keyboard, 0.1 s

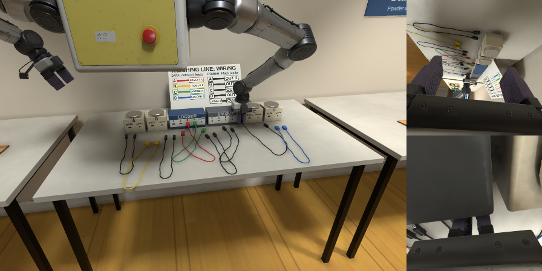R 187 490 1092, 0 100 0, 99 0 16, 12. L -574 241 939, 47 88 7, -15 0 99, 94. Base. Camera 1270, -1 47 88, 100 2 0

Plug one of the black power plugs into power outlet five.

R> w2 x11
